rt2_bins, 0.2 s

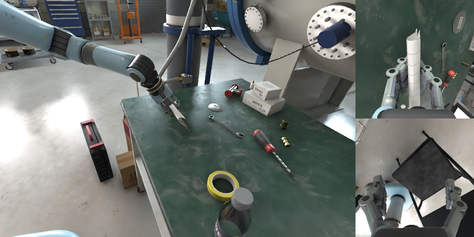R 628 -241 829, 0 0 -100, 0 -100 0, 104. L 448 612 822, 42 36 -84, 63 55 55, 3. Camera 652 45 1222, -27 77 -58, 94 35 3

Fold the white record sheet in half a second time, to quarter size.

0 128 128 128 128 128 128 0 130 130 132 145 108 127 242
